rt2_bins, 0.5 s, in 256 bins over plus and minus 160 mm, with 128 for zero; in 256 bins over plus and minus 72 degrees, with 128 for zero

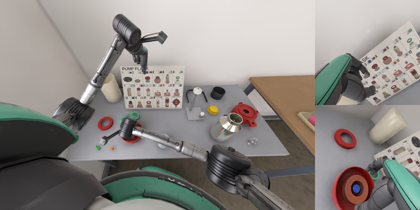R 298 274 792, 7 -5 -100, 63 78 1, 84, tips 14 -2 124, 24 96 125, 7 96 125, -10 41 66, -22 39 59. L 518 240 1043, -1 0 -100, -96 -27 1, 12, tips 15 -28 125, 15 -66 125, 6 -44 74, -10 -40 66, -22 -39 59. Base. Head 19 48. Camera 106 26 1343, 58 22 -79, 32 -95 -2

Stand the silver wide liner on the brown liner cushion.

0 145 77 156 129 128 131 35 128 128 128 128 127 128 128 127 128 128 128 128 128 128 128 128 128 128 128 128 128 223 128 128 128 128 128 128 128 128 128 128 128 128 128 128 128 128 128 128 128 128
